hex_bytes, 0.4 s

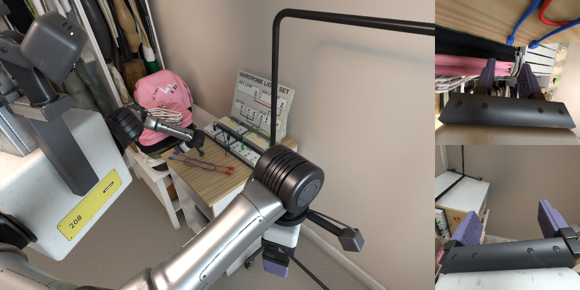R 68 441 245, 0 100 0, -40 0 -92, 94. L -320 871 1089, -73 57 38, -47 0 -88, 39. Base. Camera 937, -7 63 78, 99 12 0

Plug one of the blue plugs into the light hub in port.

8008008008008008000008907FF9C9800800800CC6800800800
